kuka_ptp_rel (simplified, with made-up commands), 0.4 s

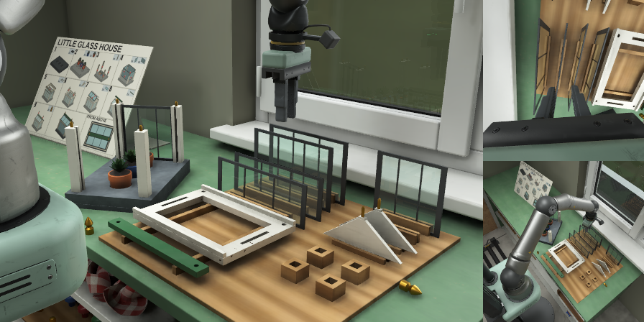R joints -22 48 -22 81 20 55 71, 643 86 964, 0 0 -100, -97 -25 0, 26. Torso joints 588. Camera -117 -582 1209, 66 68 -32, 72 -69 0

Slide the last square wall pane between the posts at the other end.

PTP_REL {A1 10.17, A2 3.65, A3 -0.85, A4 -5.99, A5 1.52, A6 2.82, A7 -3.63}
